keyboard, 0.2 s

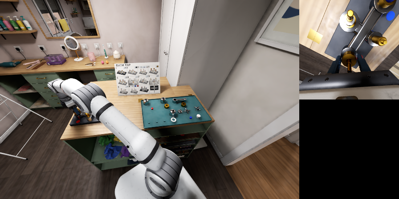R -538 571 494, 1 100 0, 71 -1 -71, 46. Base. Head -31 43. Camera 657, 0 68 74, 100 0 0

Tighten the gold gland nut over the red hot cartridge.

> k1 q23
